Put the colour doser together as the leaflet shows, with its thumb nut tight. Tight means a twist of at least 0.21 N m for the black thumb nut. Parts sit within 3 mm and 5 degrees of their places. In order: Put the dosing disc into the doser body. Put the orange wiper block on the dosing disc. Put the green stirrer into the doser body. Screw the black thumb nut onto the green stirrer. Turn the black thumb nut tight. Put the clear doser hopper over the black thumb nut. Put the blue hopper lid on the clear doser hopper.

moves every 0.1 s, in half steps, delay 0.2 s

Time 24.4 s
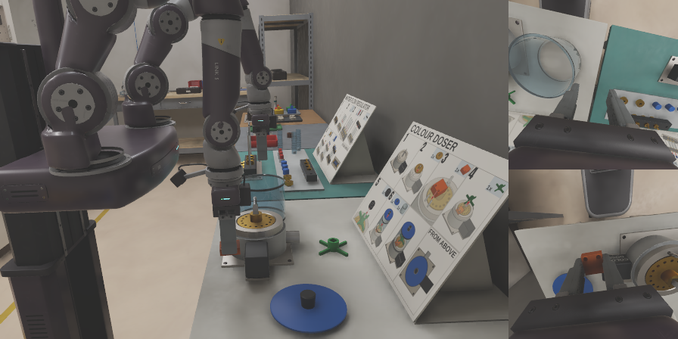C517 R485585422501600500493501600035e479458423 L503573527500600500502500600052e476451517

R502474572500498500500
R505478566
R514484571500508500500
R525488575500516500500
R524498557502514500500
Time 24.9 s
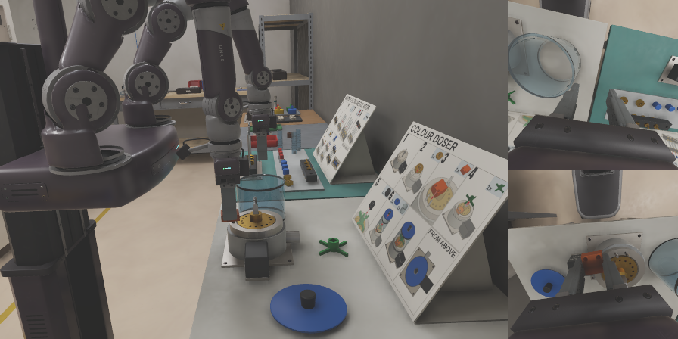C517 R485579442500600499490501600035e472454434 L504573527500600500502500600052e476451517

R514508530502510500500
R505512509
R500508502
R498504498
R498502498
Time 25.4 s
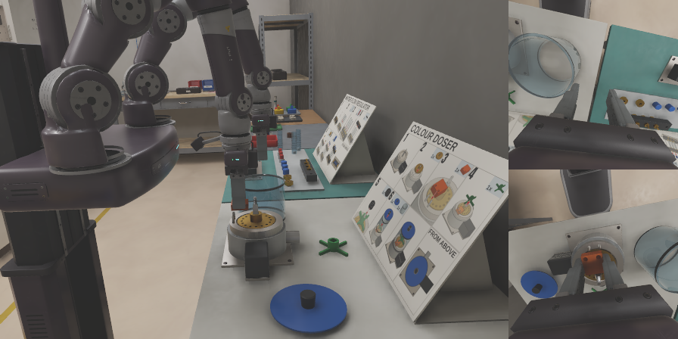C517 R489580454500600500501500600035e472457440 L504573527500600500502500600052e476451517

R500502498
hold
hold
R498498498
hold
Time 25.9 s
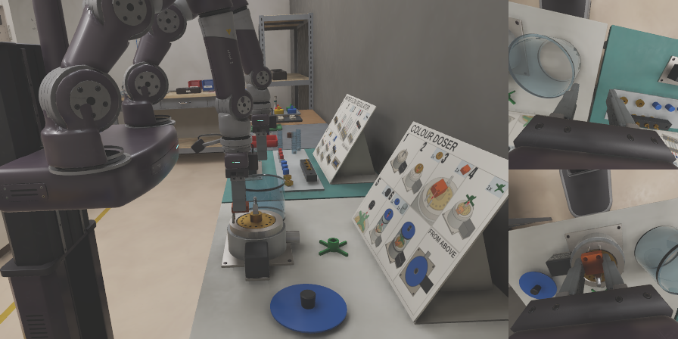C517 R490581454500600500501500600035e473458441 L504573527500600500502500600052e476451517

hold
hold
R497498496
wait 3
R494502503
R493504505
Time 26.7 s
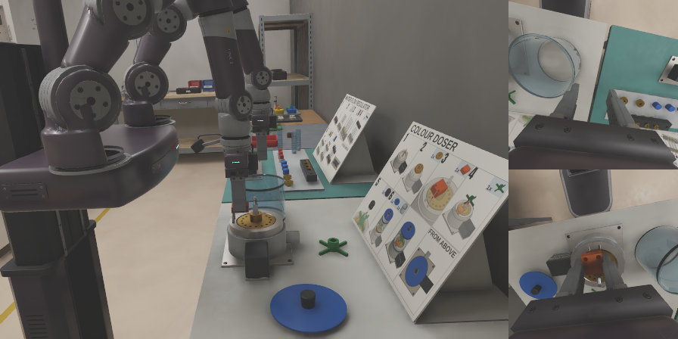C517 R489580454500600500501500600035e473458440 L504573527500600500502500600052e476451517

R494504503
R496504501
R498506498
R500510498
R500510498
